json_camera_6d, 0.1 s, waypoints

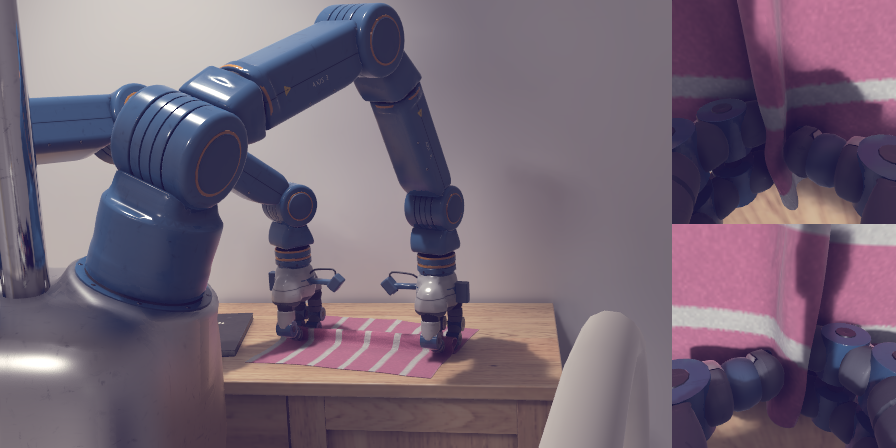R 162 186 1499, 6 98 21, 40 -22 89, 4, tips 0 -12 107, 15 14 111, -15 15 111. L -62 179 1596, 6 98 21, -41 22 -89, 3, tips 0 12 107, 15 -14 111, -15 -15 111. Camera 496, -5 -98 -19
{"right": {"position": [0.162, 0.186, 1.499], "rotation": [-0.915, -0.033, 0.401, 0.398, -0.219, 0.891], "gripper": 0.004, "thumb": [0.000, -0.012, 0.107], "index": [0.015, 0.014, 0.111], "middle": [-0.015, 0.015, 0.111]}, "left": {"position": [-0.062, 0.179, 1.596], "rotation": [0.912, 0.030, -0.409, -0.405, 0.219, -0.888], "gripper": 0.003, "thumb": [0.000, 0.012, 0.107], "index": [0.015, -0.014, 0.111], "middle": [-0.015, -0.015, 0.111]}}

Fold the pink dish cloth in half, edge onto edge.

{"right": {"position": [0.163, 0.187, 1.499], "rotation": [-0.915, -0.032, 0.401, 0.398, -0.216, 0.891], "gripper": 0.005, "thumb": [0.000, -0.014, 0.111], "index": [0.015, 0.015, 0.114], "middle": [-0.015, 0.016, 0.114]}, "left": {"position": [-0.062, 0.180, 1.596], "rotation": [0.916, 0.034, -0.401, -0.399, 0.212, -0.892], "gripper": 0.004, "thumb": [0.000, 0.014, 0.110], "index": [0.015, -0.015, 0.113], "middle": [-0.015, -0.015, 0.113]}}
